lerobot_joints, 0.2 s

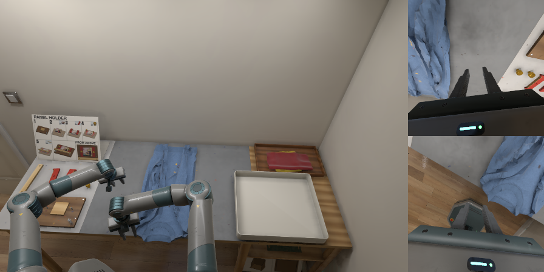R joints 89 1 -101 102 -93 80 -99, 470 116 116, 0 0 -100, 35 -94 0, 40. L joints 83 37 -92 85 -114 73 -107, 767 253 116, 34 5 -94, -34 94 -7, 40. Torso joints 737. Base. Camera -80 -245 1349, 71 2 -70, 5 -100 2
{"right_j1.pos": 88.9, "right_j2.pos": 1.3, "right_j3.pos": -100.6, "right_j4.pos": 102.2, "right_j5.pos": -93.5, "right_j6.pos": 79.7, "right_j7.pos": -99.4, "right_grip.pos": 31, "left_j1.pos": 82.6, "left_j2.pos": 36.7, "left_j3.pos": -91.8, "left_j4.pos": 85.3, "left_j5.pos": -113.5, "left_j6.pos": 72.8, "left_j7.pos": -106.6, "left_grip.pos": 31, "t1.pos": 737.3, "forward.pos": 0.0, "left.pos": 0.0, "turn_left.pos": 0.0}

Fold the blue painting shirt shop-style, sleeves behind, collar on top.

{"right_j1.pos": 89.0, "right_j2.pos": 2.6, "right_j3.pos": -100.6, "right_j4.pos": 104.5, "right_j5.pos": -94.6, "right_j6.pos": 79.3, "right_j7.pos": -95.3, "right_grip.pos": 45, "left_j1.pos": 82.2, "left_j2.pos": 38.1, "left_j3.pos": -91.1, "left_j4.pos": 88.1, "left_j5.pos": -114.0, "left_j6.pos": 72.7, "left_j7.pos": -102.0, "left_grip.pos": 45, "t1.pos": 737.3, "forward.pos": 0.1, "left.pos": 0.0, "turn_left.pos": 0.0}
